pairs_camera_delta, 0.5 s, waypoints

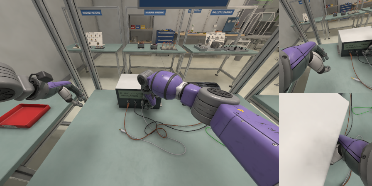R 30 85 622, -49 60 63, 85 51 17, 9, tips 15 36 123, 25 60 126, 6 61 125, -10 40 62. L -256 35 404, 36 66 67, 29 60 -75, 23, tips 15 -27 124, 24 -65 125, 6 -66 125, -10 -40 66. Base. Camera 521, 0 -78 -63

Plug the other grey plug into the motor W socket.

R: position x=-6 y=+5 z=-66 rotation rx=+0.4 ry=-10.0 rz=-17.3 grip=+15 thumb thumb_x=+0 thumb_y=-9 thumb_z=+1 index index_x=+0 index_y=+5 index_z=+0 middle middle_x=+0 middle_y=+5 middle_z=+1 ring ring_x=+0 ring_y=+0 ring_z=+4 | L: position x=+0 y=+0 z=+0 grip=+1 thumb thumb_x=+0 thumb_y=+0 thumb_z=+0 middle middle_x=+0 middle_y=-1 middle_z=+1 ring ring_x=+0 ring_y=+0 ring_z=+0 | base forward=+0 left=+0 turn_left=+0.0
